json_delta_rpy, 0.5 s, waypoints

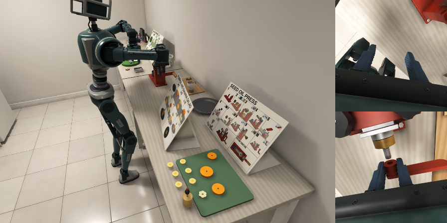R 446 -115 131, 0 1 -100, 98 -21 0, 23. L 299 51 233, 1 0 -100, 39 -92 1, 60. Base. Camera -249 -1486 785, 39 74 -55, 87 -50 -5

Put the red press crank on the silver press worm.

{"right": {"position": {"x": 1.7, "y": 8.2, "z": 0.0}, "rotation": {"roll": -0.5, "pitch": -0.2, "yaw": 0.0}, "grip": 0.00}, "left": {"position": {"x": 0.0, "y": 0.1, "z": 0.0}}, "base": {"forward": 0.0, "left": -0.1, "turn_left": 0.0}}
